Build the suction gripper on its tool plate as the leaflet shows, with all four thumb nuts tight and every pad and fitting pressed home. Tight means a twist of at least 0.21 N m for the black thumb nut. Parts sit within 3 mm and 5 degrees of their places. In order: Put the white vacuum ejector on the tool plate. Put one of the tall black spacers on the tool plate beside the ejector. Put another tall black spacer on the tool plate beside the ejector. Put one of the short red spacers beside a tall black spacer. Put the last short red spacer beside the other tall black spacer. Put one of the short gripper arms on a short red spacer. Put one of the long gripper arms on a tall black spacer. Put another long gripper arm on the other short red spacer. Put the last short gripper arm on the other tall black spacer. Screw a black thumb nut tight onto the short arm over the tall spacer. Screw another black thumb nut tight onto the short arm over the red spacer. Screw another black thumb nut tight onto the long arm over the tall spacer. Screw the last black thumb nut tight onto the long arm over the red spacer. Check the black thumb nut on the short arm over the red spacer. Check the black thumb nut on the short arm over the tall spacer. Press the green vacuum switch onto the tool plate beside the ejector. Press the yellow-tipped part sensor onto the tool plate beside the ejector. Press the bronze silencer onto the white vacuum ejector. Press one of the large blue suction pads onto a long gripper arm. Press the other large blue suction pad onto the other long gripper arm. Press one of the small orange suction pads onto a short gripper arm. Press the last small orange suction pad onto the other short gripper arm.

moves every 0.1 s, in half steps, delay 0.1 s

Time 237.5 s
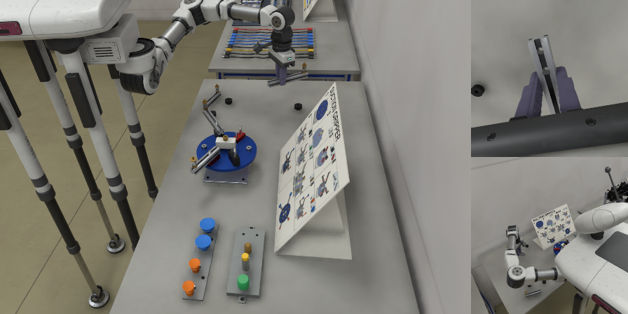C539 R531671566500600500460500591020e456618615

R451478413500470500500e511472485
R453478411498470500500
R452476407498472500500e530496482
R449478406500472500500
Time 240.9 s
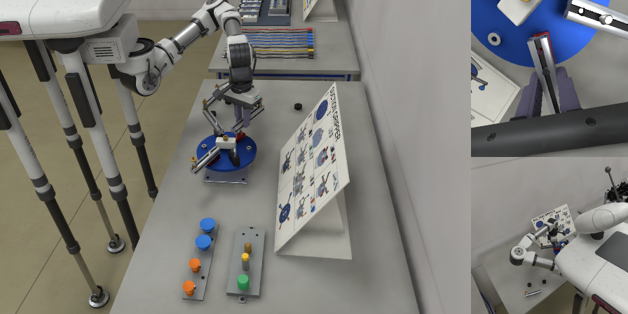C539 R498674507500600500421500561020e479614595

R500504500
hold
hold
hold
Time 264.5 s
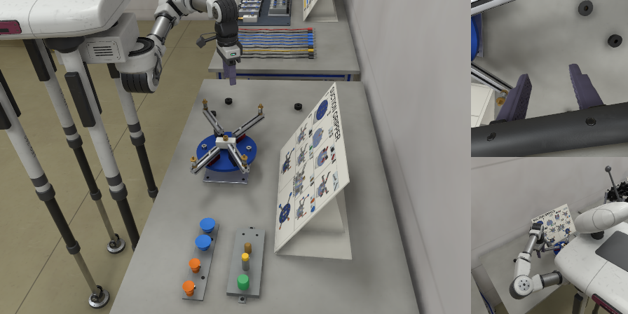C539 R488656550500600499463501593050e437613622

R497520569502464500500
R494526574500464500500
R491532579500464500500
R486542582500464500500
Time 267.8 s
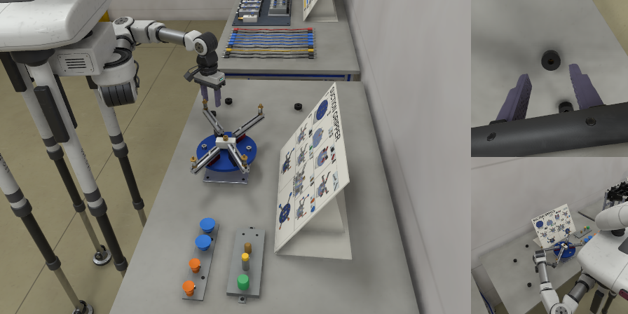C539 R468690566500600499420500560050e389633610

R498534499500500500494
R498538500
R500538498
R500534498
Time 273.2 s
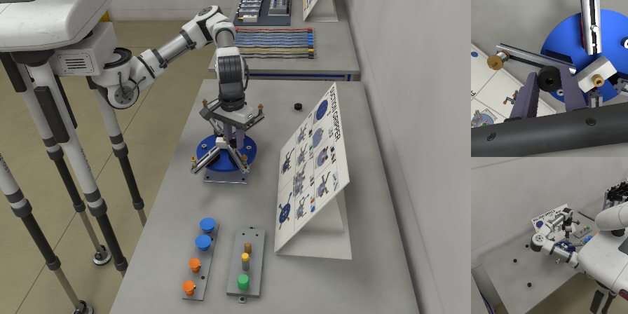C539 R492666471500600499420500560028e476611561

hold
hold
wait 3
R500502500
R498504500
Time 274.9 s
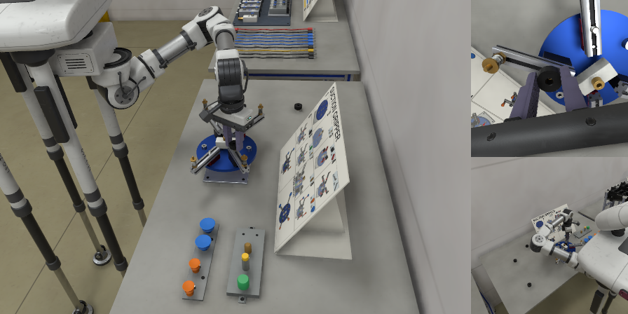C539 R492668472500600499420501560028e476612561

R500502500
R500504500
R500504502
R499504502
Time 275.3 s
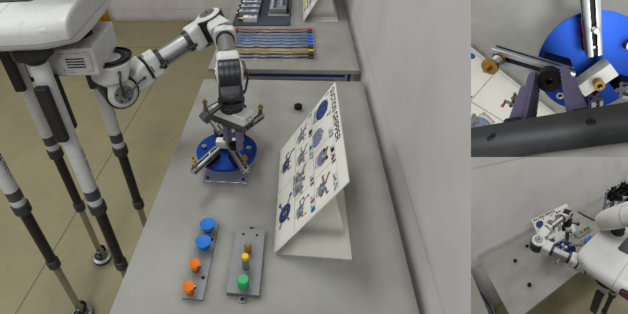C539 R492669472500600499420500560028e476613561

R500500500
R498500500
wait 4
R499500502500510500500
R499500502500544500500
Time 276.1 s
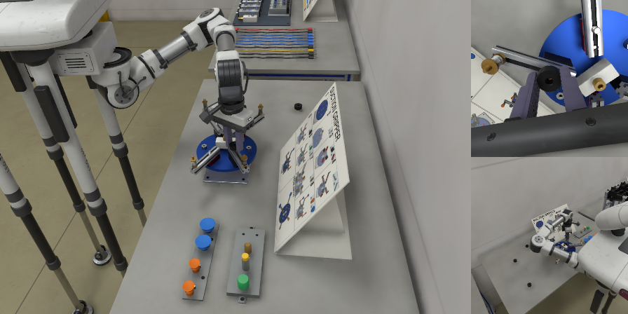C539 R492669472500600499420501560027e476613561

R499502502500578500500
R499502502500594500500
R499502502502598500500
R499502502500598500500
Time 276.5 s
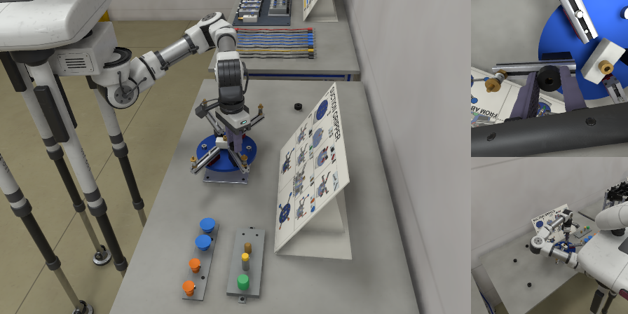C539 R492669472500600499455501589027e478617561

R499502502500600500500
R499502502500600500500
R499502502500598500500
R499502502500598500500
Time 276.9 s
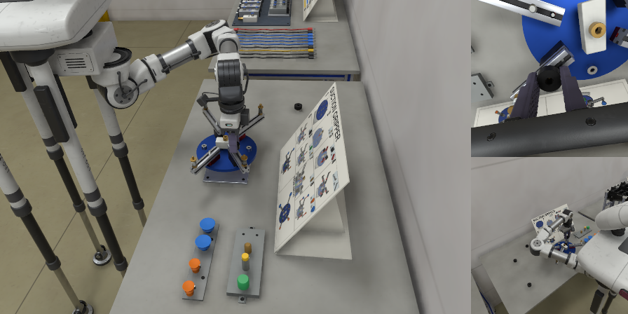C539 R492669472500600499523501597027e480623561

R499502502500600500500
R499502502502600500500
R499502502502598500500
R499502502500598500500
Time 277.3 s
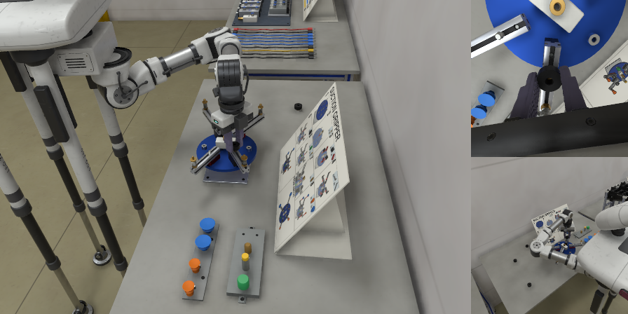C539 R492669472500600500580500560027e481628560

R499502502500600502500
R499502502502600500500
R499502502502600500500
R499502502502598501500
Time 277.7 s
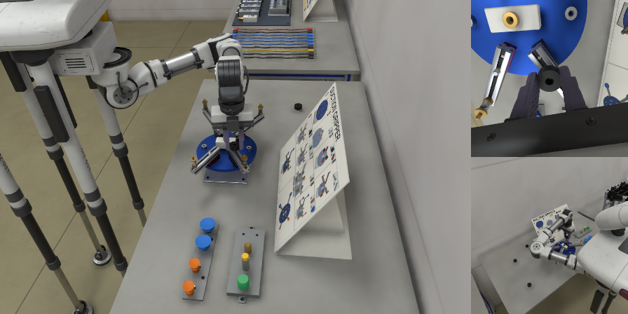C539 R492669472500600500599500486027e483634559

R499502502502590501500
R499502502500556500500
R499502502500522500500
hold
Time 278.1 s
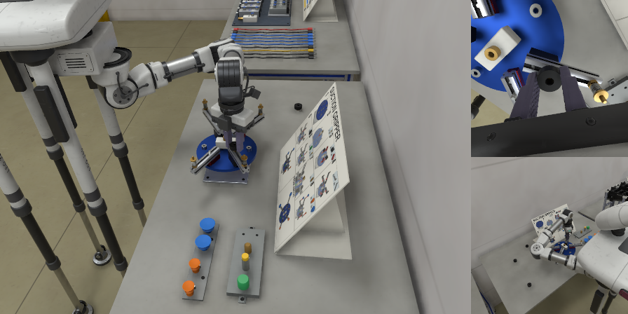C539 R492669472500600500581500441027e483636558

hold
hold
Re497486503
hold
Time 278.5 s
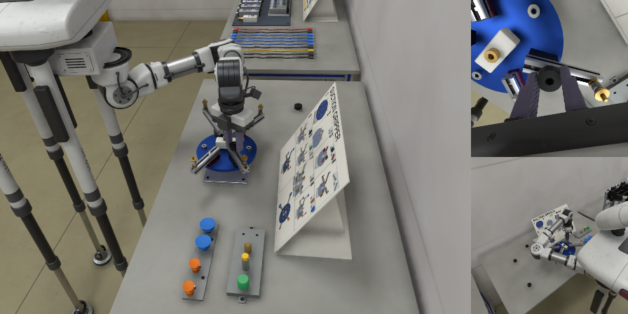C539 R492669472500600500580500440027e483637558

hold
hold
R498502500500500500504
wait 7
R499502502502502501500
hold
hold
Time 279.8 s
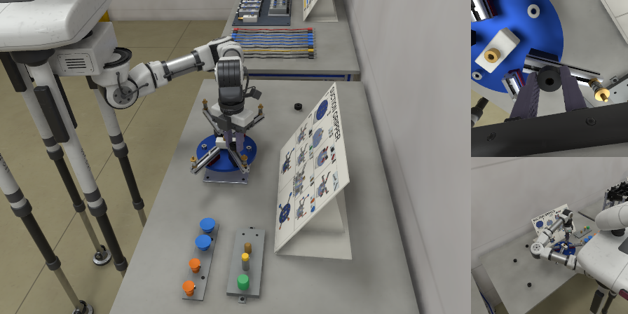C539 R492669472500600500579500439027e483635559

hold
R498502500500500500500
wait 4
R499502502500506500500
R499502502500518500500
R499502502500528502500
R498502500500534502500
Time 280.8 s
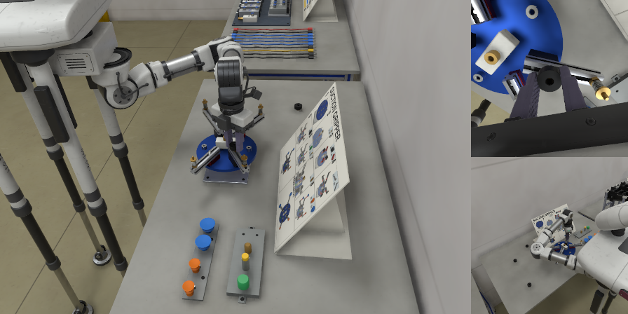C539 R492669472500600500576500435027e483635559

R498502500500534500500
R498502500500534500500
R498502500500534502500
R498502500500534502500
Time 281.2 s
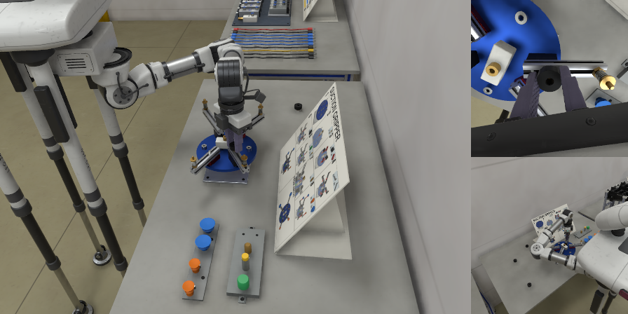C539 R492669472500600500559500419027e483636558

R498502500500532500500
R498502500500532500500
R498502500500534502500
R498502500500534500500
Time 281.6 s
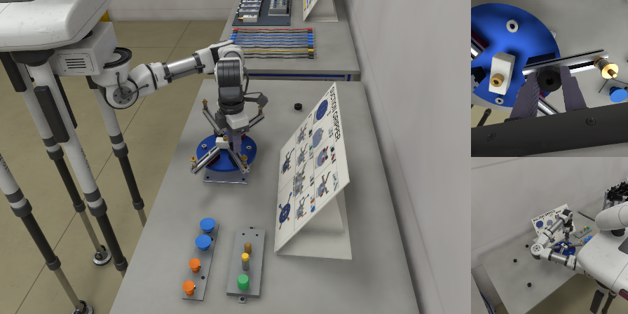C539 R492669472500600500536500407027e484638558

R498502500500534500500
R498502500500532502500
R498502500500532502500
R498502500500534500500
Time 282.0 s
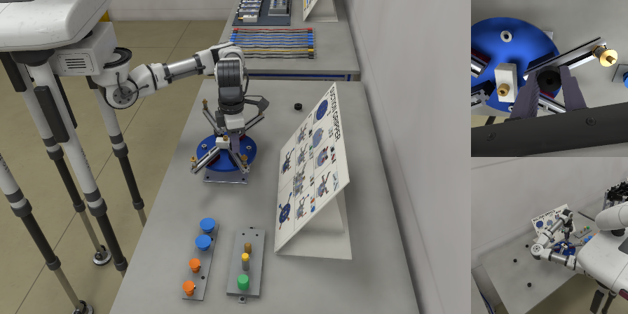C539 R492669472500600500517500401027e484639557

R498502500500534500500
R498502500502534500500
R498502500500526500500
R498502500500514502500
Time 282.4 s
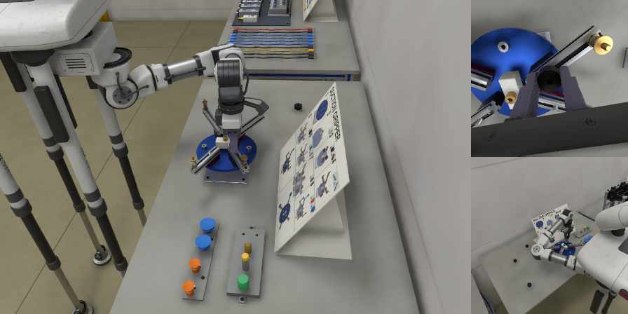C539 R492669472501600500493500400027e484640557

hold
hold
R498502500500506500500
R498502500500532500500
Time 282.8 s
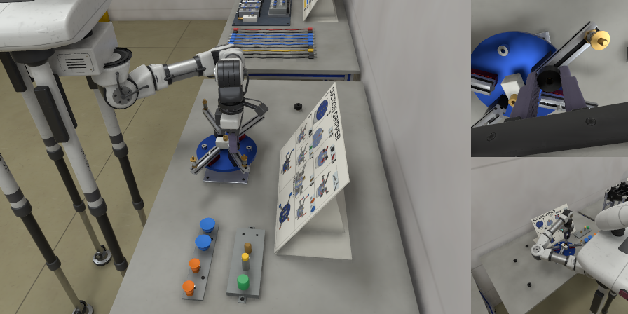C539 R492669472500600500488500401027e484640557

R498502500500562502500
R498502500500580502500
R498502500500582500500
R498502500500582500500
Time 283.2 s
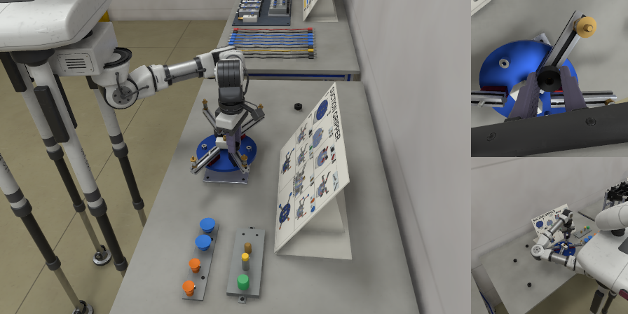C539 R492669472500600500453500412027e484642556

R498502500500578502500
R498502500500552502500
hold
hold
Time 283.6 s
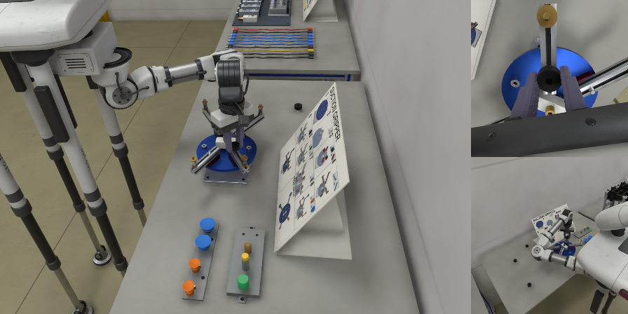C539 R492669472500600500417500445027e485644556

hold
R500500500500500500515
hold
hold
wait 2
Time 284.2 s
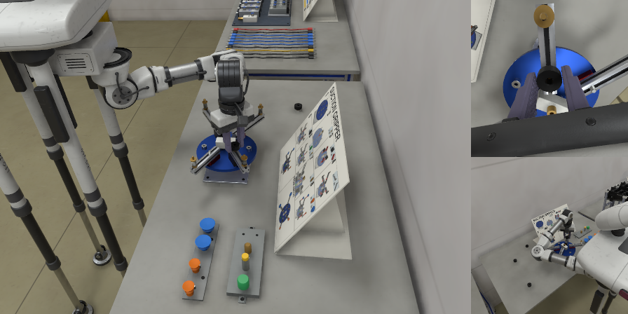C539 R492669472500600500416500446038e485644556

hold
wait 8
R500500500500486500500
R500500500500462500500
R500500500500442500500
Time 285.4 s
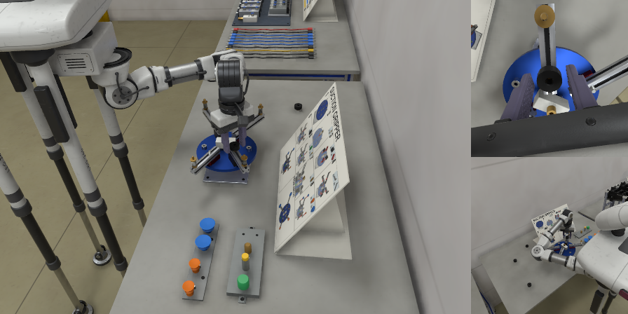C539 R492669472500600500420500440042e485643556

R500500500500436500500
R500500500500436500500
R500500500500436500500
R500500500500434500500
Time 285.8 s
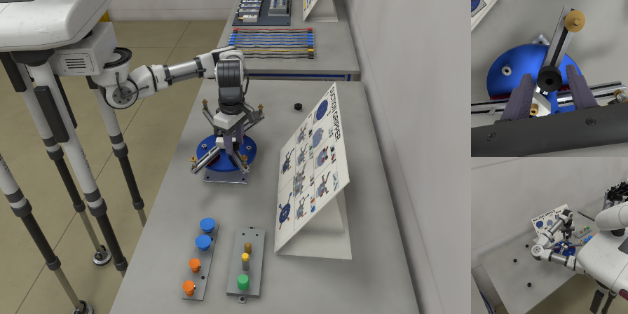C539 R492669472500600500454500411042e484641557

R500500500500434500500
R500500500500436500500
R500500500500436500500
R500500500500436500500
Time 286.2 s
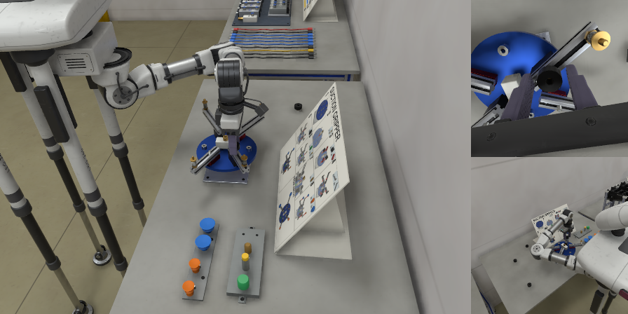C539 R492669472500600500494500400042e484638558

R500500500500436500500
R500500500500436500500
R500500500500434500500
R500500500500434500500
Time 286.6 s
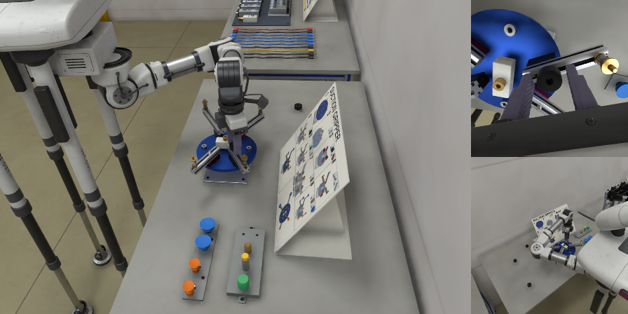C539 R492669472500600501539500408042e483635558

R500498500500436500500
R500500500500436500500
R500500500500436500500
R500500500500436500500
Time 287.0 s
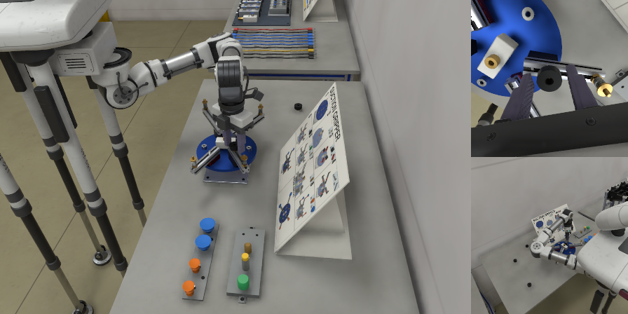C539 R492669472500600501576500435042e482631559

R500500500500436500500
R500500500500436500500
R498500500500434500500
R498500500500434500500
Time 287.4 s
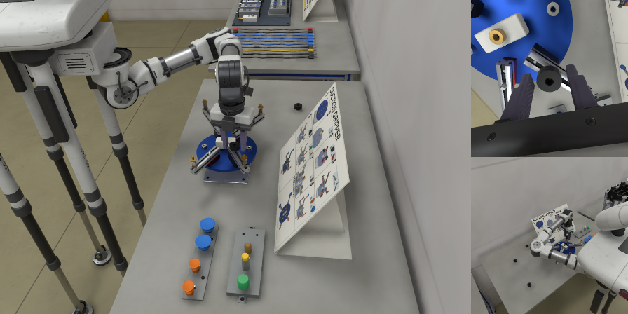C539 R492669472500600501597501476042e481627560

R500500500500436498500
R500500500500436498500
R500500500500436500500
R500500500500436500500
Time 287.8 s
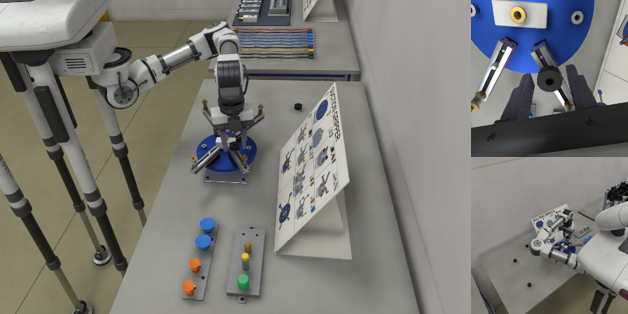C539 R492669472500600501597500522042e480623560

R500500500500450500500
R500500500500474500500
hold
hold
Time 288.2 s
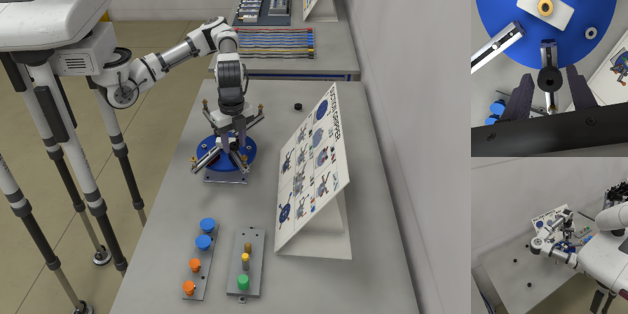C539 R492669472500600501584500554042e479620561

hold
hold
R500500502
hold
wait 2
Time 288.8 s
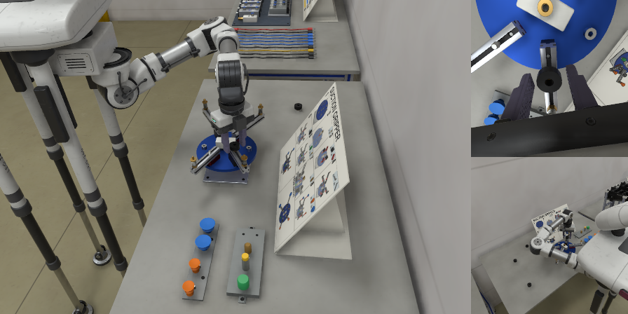C539 R492669472500600501584500554042e479620561

R500500500500500500493
hold
hold
R500500500500500500504
R500500500500500500493
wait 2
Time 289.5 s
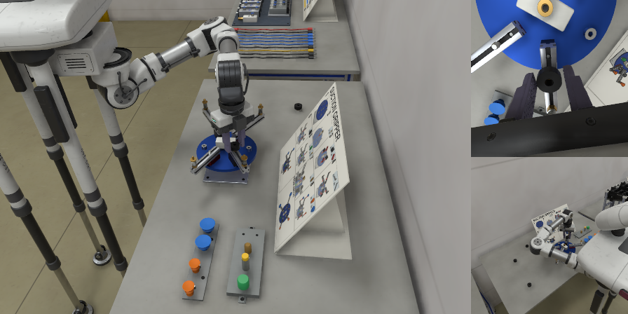C539 R492669472500600501584500554035e479620561

R500500500500500500493
hold
hold
R502500500500500500493
R502500500500500500504
hold
R500500500
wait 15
R500500500500518500500
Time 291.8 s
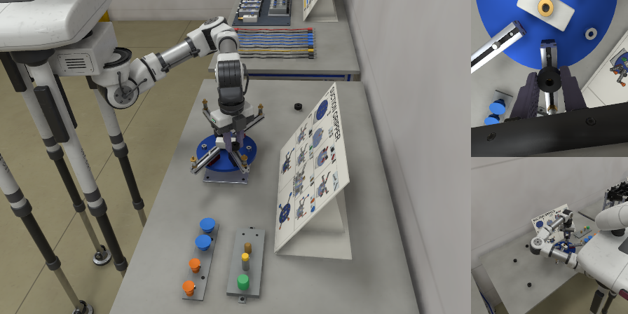C539 R492669472499600501584500554027e479620561

R500500500500550500500
R500500500500574500500
R500500500500582500500
R500500500500582500500
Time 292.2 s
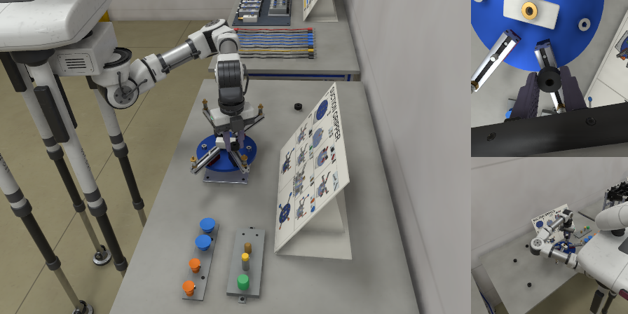C539 R492669472500600501596500527027e480622561

R500500500500584500500
R500500500500584500500
R500500500500584500500
R500500500500584500500
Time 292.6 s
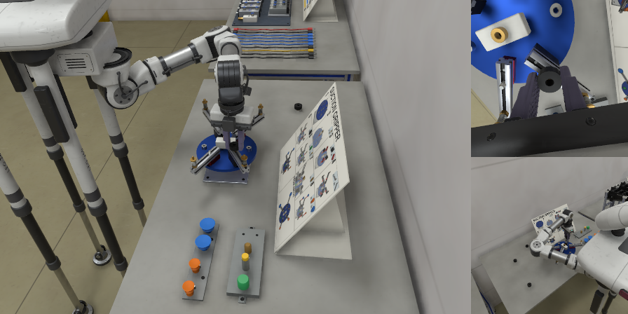C539 R492669472500600501595500468027e481627560

R500500500500584500500
R500500500500582500500
R500500500500582500500
R500500498500584502500
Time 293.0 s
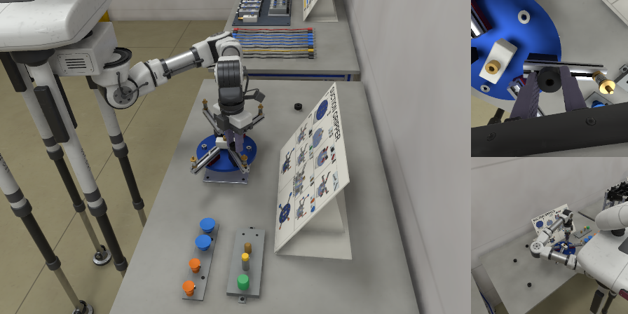C539 R492669472501600500555500416027e482633559

R500500498500584502500
R500500498500584500500
R500500500500584500500
R500500500500584500500
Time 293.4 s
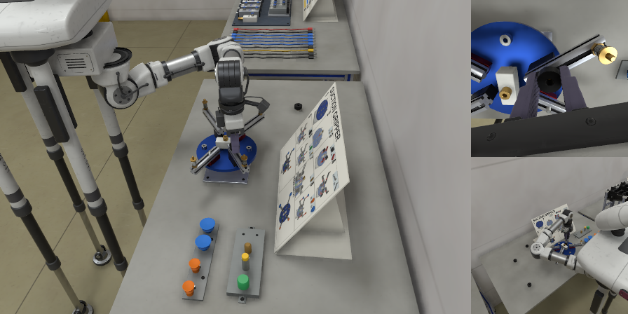C539 R492669472501600500505500400027e483635558

R500500500500584500500
R500500500500584500500
R500500500500582500500
R500500500500582500500
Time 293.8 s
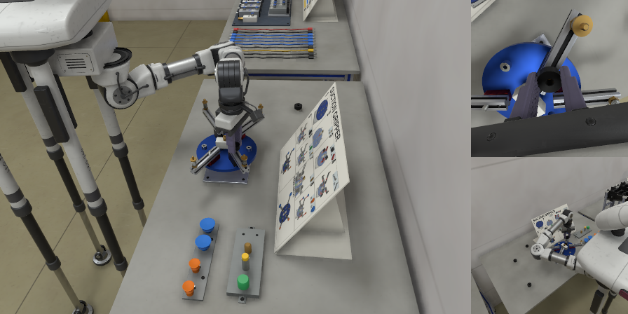C539 R492669472501600500448500415027e484639557

R500500500500566500500
R500500500500534500500
R500498500500510500500
hold
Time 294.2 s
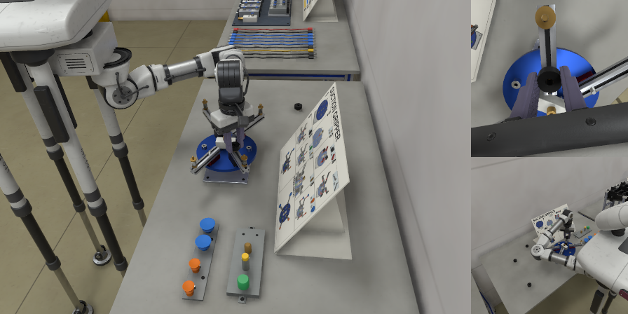C539 R492670472501600500416500445027e484641557

hold
R500500500500500500515
hold
hold
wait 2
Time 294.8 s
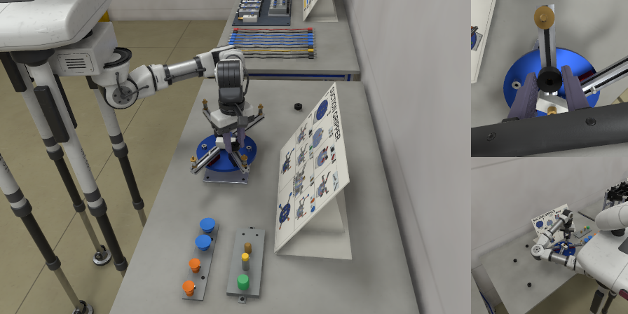C539 R492670472501600500416500446038e484641557

hold
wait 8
R500500500500486500500
R500500500500462500500
R500500500500442500500
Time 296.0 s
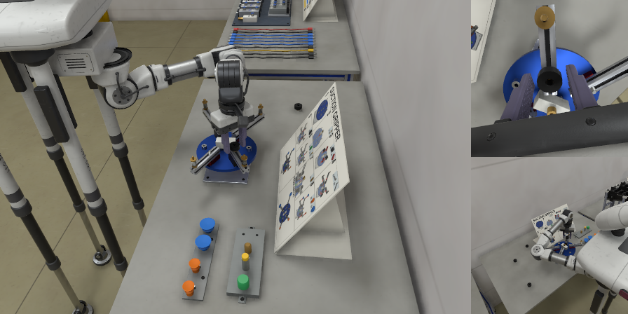C539 R492670472501600500420500440042e484640557

R499500502500436500500
R499500502500436500500
R500500500500436500500
R500500500500434500500
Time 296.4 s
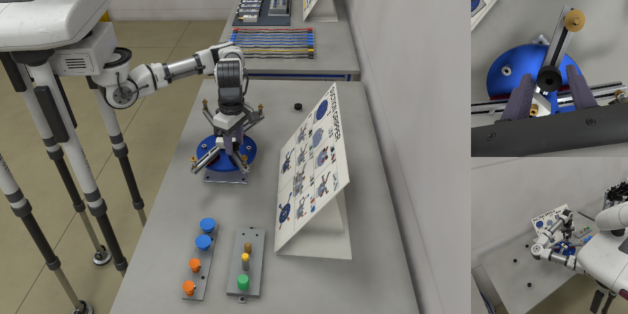C539 R492670472501600500449500414042e484638558

R500500502500434500500
R500500502500436500500
R500500500500436500500
R500498500500436500500
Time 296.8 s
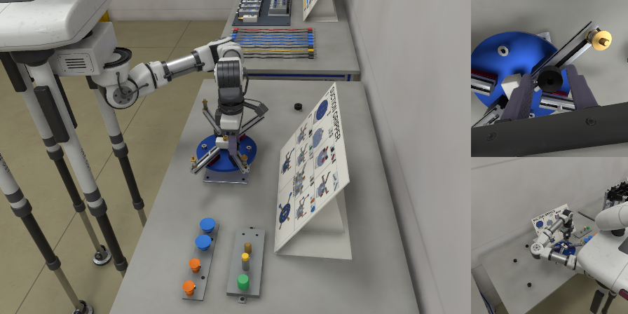C539 R492670472501600500499500400042e483634559

R500498500500436500500
R500500500500434500500
R500502500500434500500
R500500500500436500500
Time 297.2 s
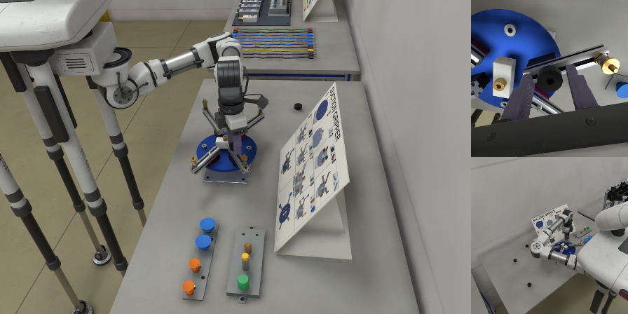C539 R492669472500600501539501408042e482631559

R500498498500436500500
R502500500500436500500
R502500500500436500500
R500500500500436500500
